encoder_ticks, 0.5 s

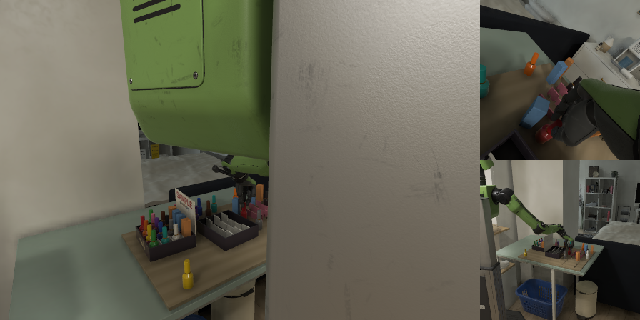R joints 15 37 59 -67 75, 453 -582 907, 0 0 -100, 13 -99 0, 7, tips 15 36 124, 24 58 125, 6 57 124, -10 41 64. Torso joints 886. Base. Camera -127 218 1310, 59 -78 -22, -80 -60 0
2222,2471,2715,1291,2901,7,15,36,124,24,58,125,6,57,124,-10,41,64,886,0,0,2048

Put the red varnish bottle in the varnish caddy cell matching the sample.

2200,2480,2761,1271,2919,0,16,41,122,23,52,124,6,55,123,-10,41,60,886,0,0,2048
